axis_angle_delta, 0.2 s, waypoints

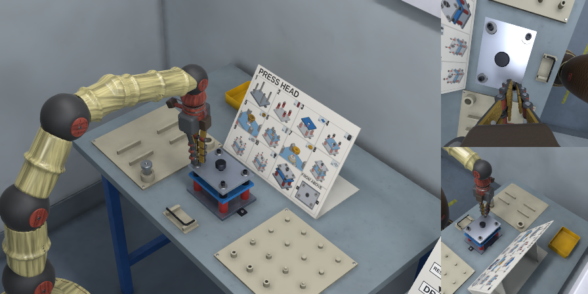R 622 -50 131, 0 0 -100, -100 -9 0, 9. Base. Camera -514 -1050 1470, 59 47 -65, 62 -79 -1

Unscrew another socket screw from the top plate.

position: 0.0 0.0 0.0; rotation: 0.00 0.00 1.00 29.0; gripper: 0.7
base: 0.0 0.0 0.0
